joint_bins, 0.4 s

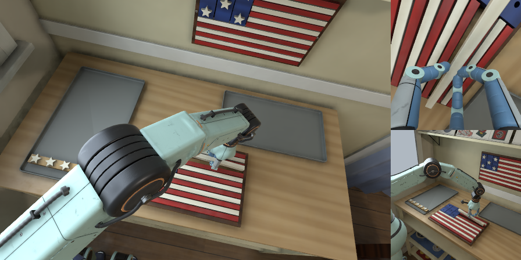R joints 43 57 65 7 62 -42, 458 -410 907, -4 12 -99, 100 -6 -5, 10, tips 0 -19 146, 6 8 142, -6 7 142. Torso joints 319. Base. Camera 160 -308 1647, 47 -3 -88, 14 -99 10

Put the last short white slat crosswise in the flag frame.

129 131 125 129 129 127 0 128 128 128 128 128 128 128 128 128 128 128 128 128
